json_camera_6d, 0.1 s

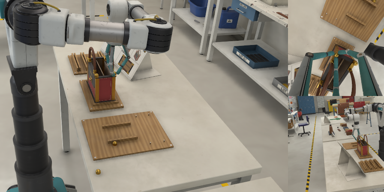R -132 -106 1572, -8 84 53, -96 8 -26, 16, tips 0 -14 198, 15 6 199, -12 7 199. Base. Camera 909, 8 -85 -53
{"arm": {"position": [-0.132, -0.106, 1.572], "rotation": [0.258, 0.532, -0.807, -0.963, 0.076, -0.257], "gripper": 0.016, "thumb": [0.000, -0.014, 0.198], "index": [0.015, 0.006, 0.199], "middle": [-0.012, 0.007, 0.199]}, "base": [0.000, 0.000, 0.000]}

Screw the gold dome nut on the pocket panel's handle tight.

{"arm": {"position": [-0.133, -0.107, 1.573], "rotation": [0.516, 0.491, -0.702, -0.853, 0.220, -0.473], "gripper": 0.020, "thumb": [0.000, -0.016, 0.198], "index": [0.016, 0.008, 0.199], "middle": [-0.015, 0.009, 0.199]}, "base": [0.000, 0.000, 0.000]}
